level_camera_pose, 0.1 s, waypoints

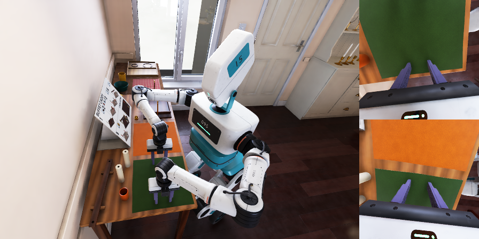R -44 822 601, 0 100 1, 99 0 17, 55. L -6 822 383, 0 100 0, 98 0 18, 55. Base. Camera 837, 6 64 77, 100 -9 0
R489706400500600501599500517055 L499706346500600500598500518055 B500500500

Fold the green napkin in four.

R489706400500600501599500516055 L499706346499600501599501517055
